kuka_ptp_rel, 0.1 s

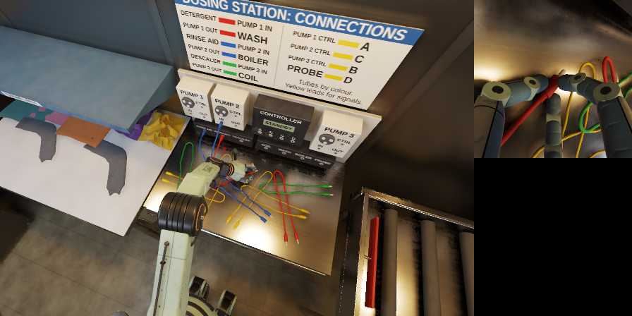R joints -12 43 90 105 -40 -2, 649 -8 919, 49 -51 -71, -37 -86 35, 15, tips 0 -15 146, 12 7 146, -14 9 147. Torso joints 280. Base. Camera 199 -141 1909, 44 20 -88, 38 -93 -2

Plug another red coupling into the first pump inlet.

GRIP(0.0)
SET_thumb({thumb_x 0.0, thumb_y 1.4, thumb_z -0.1})
SET_index({index_x -1.0, index_y -1.0, index_z -0.5})
SET_middle({middle_x 1.5, middle_y -1.0, middle_z -0.6})
